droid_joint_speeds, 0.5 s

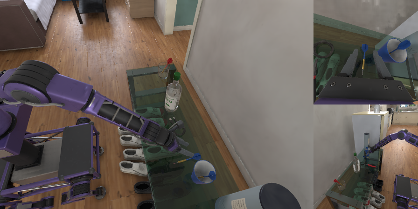R joints 18 65 1 68 33 1 124, 782 -238 97, 70 -21 -69, -2 -96 27, 47. Torso joints 56. Camera 554 -433 753, 19 57 -80, 97 -25 4

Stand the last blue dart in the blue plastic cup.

[-0.16, 0.20, -0.32, -0.30, 0.10, 0.25, 0.18, 0.41, 0.000]
